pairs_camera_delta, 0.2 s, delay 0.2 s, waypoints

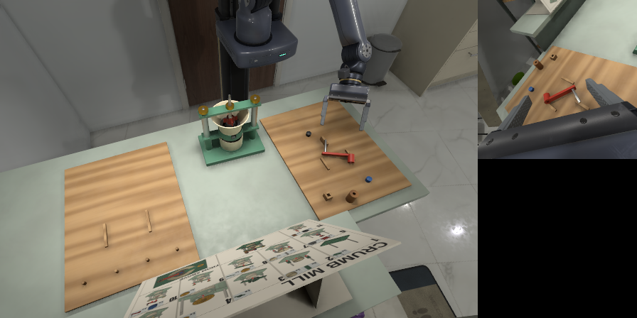R 326 -110 834, -17 98 8, -93 -19 32, 106. Base. Camera 1582, 0 -58 -82

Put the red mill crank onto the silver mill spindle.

position x=+15 y=+20 z=+21 rotation rx=+0.6 ry=-6.4 rz=-4.0 grip=+3 | base forward=+0 left=+0 turn_left=+0.0
